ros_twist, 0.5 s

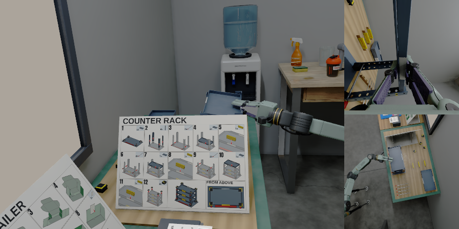R 813 397 218, 92 -37 14, -14 4 99, 14. Base. Camera 810 1616 627, 20 -92 -33, -98 -19 -7

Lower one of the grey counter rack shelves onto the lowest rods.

twist: {linear: {x: 0.003, y: -0.003, z: -0.122}, angular: {x: 0.04, y: 0.12, z: 0.00}}
gripper: {position: 0.000}
cmd_vel: {linear: {x: 0.000, y: 0.000}, angular: {z: 0.000}}
